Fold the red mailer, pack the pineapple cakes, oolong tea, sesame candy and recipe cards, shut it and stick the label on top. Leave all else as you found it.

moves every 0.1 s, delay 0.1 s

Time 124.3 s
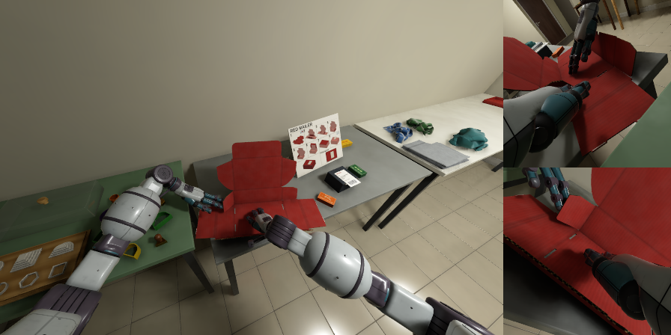C542 R513684341501600494479506598035t572628592i537677620m506690626e617638259 L434678373500600501400500493035t572372591i538323620m506310626e386635267 E500542

L512499490
L514500491
L515501492i499500500
L516501495
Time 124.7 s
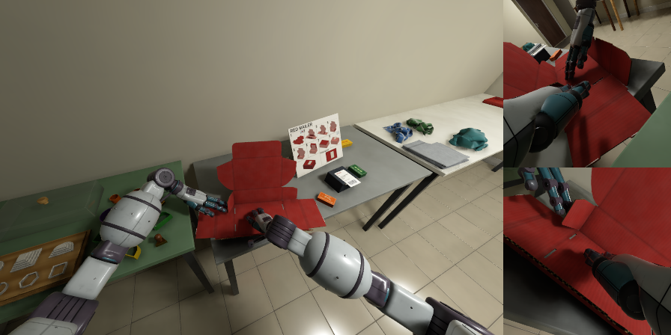C542 R513684341501600494479506598035t572628592i537677620m506690626e617638259 L439677367500600501400500493035t572372591i538322619m506311626e386637263 E500542

L516501497
L517502500
L517503502m501499499
L517503504e512505506
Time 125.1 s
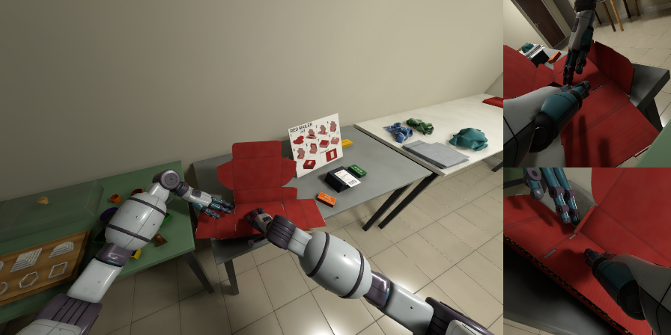C542 R513684341501600494479506598035t572628592i537677620m506690626e617638259 L445678366500600501400500493035t572372591i538322619m506311626e388638263 E500542

L516503505
L513503504
L509502503
L505502502
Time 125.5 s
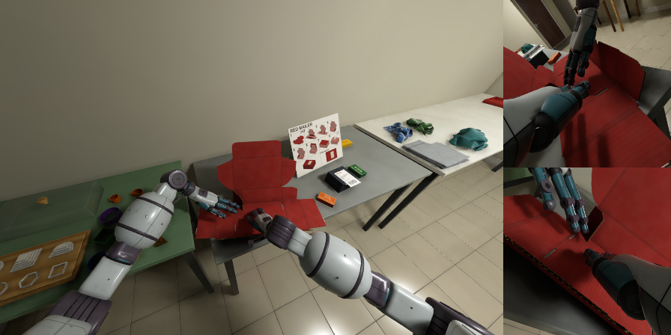C542 R513684341501600494479506598035t572628592i537677620m506690626e617638259 L451679367500600501400500494036t572372591i538322619m507310626e392640265 E500542

hold
hold
hold
R504497500492499499500 L492500500
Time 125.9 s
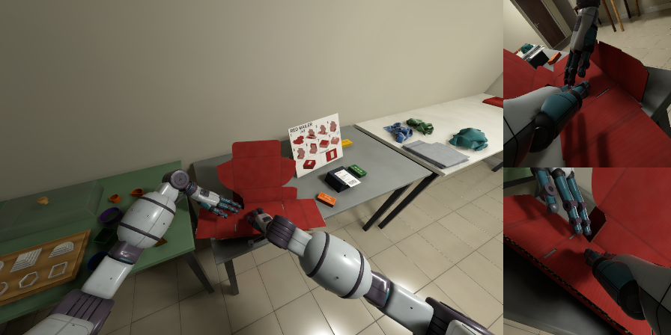C542 R513684341501600494479506598035t572628592i537677620m506690626e617638259 L453679367500600501400500494036t572372591i538322619m507310626e393640266 E500542

R507484501492498499500 L484499499
R508473502493497499500 L479497499m499500500
R507468502494497499500m499492508 L479496498
R508467503496496499500m500507493 L480495497
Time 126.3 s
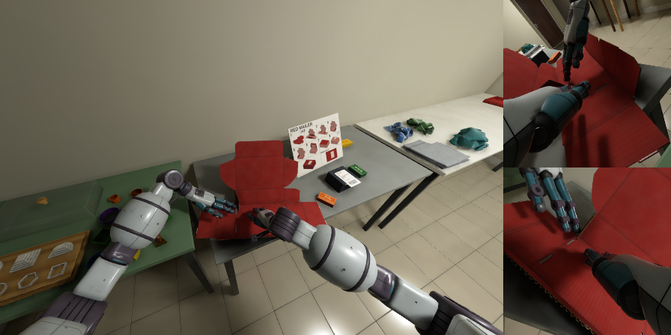C542 R515676341502599490476511596029t572628592i537677620m506677638e619635261 L446678366500600501400500494036t572372591i538322619m507310625e389639264 E500542

R510469504498496500500m501510491e512484514 L481495497
R514472505499495500500m501512487 L483494497499500501500
R518476506499493501500 L485492497
R525482509499491501500 L489488495
